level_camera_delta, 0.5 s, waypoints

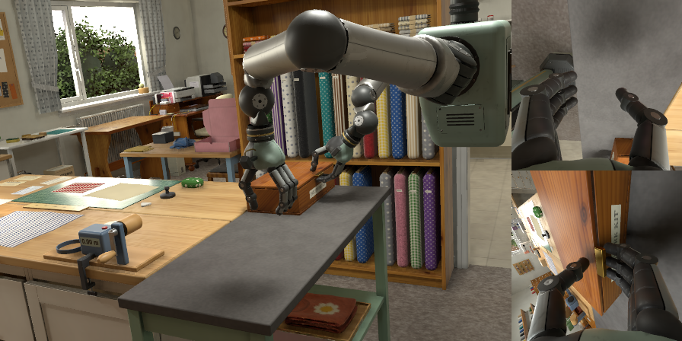R 167 428 1688, -63 70 33, 62 71 -33, 23, tips 0 -21 145, 23 19 147, 0 20 147, -23 19 147. L -6 348 1129, 2 100 -1, -87 2 50, 59, tips 0 39 145, 23 -37 147, 0 -38 147, -23 -38 147. Base. Camera 526, -2 23 97, 100 10 0

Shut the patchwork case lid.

R513503494500500500503t500498500i500501500m500501500r500501499 L500500500500500500501t500500500i500500500m500500500r500500500 B500500500
